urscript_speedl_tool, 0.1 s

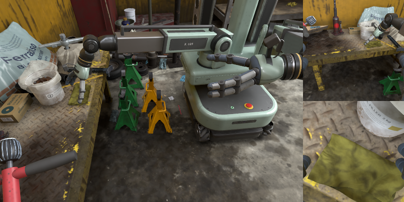R -384 529 656, -49 85 -20, -56 -13 82, 123, tips 0 -71 145, 12 69 147, -12 69 147. L 147 265 388, -96 18 20, 20 0 98, 126, tips 0 75 145, 12 -74 147, -12 -74 147. Camera 1024, -3 68 73, 100 4 0

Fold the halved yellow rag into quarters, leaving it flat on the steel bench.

speedl(in_tool([0.000, 0.000, 0.000, 0.00, 0.00, 0.00]), a=5) # right
rq_move(15) # right
set_thumb([0.000, 0.000, 0.000]) # right
set_index([0.000, 0.000, 0.000]) # right
set_middle([0.000, -0.033, 0.001]) # right
speedl(in_tool([0.000, 0.000, 0.000, 0.00, 0.00, 0.00]), a=5) # left
rq_move(0) # left
set_thumb([0.000, 0.000, 0.000]) # left
set_index([0.000, 0.000, 0.000]) # left
set_middle([0.000, 0.000, 0.000]) # left
